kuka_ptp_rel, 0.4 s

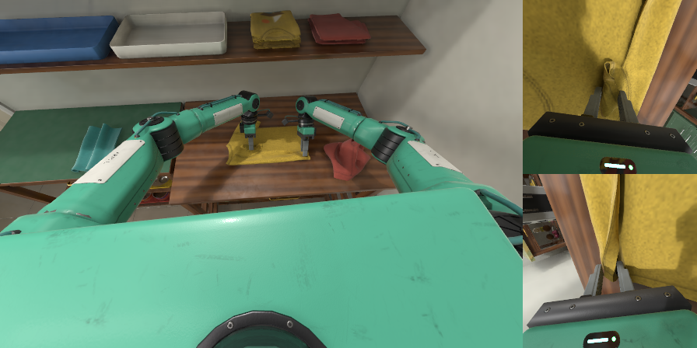R joints 55 29 -73 60 85 -108 -57, 550 -256 787, -64 3 -77, 76 -3 -64, 25. L joints 66 0 -90 45 86 -88 -47, 617 -13 788, -35 2 -94, -94 4 35, 30. Torso joints 705. Base. Camera 119 -8 1475, 44 -5 -90, -11 -99 0

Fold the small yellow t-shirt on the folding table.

R: PTP_REL {A1 1.23, A2 -1.93, A3 -0.06, A4 -4.18, A5 -0.53, A6 -0.51, A7 -2.17}
L: PTP_REL {A1 0.49, A2 -2.55, A3 0.53, A4 -6.04, A5 0.05, A6 -0.46, A7 -3.52}
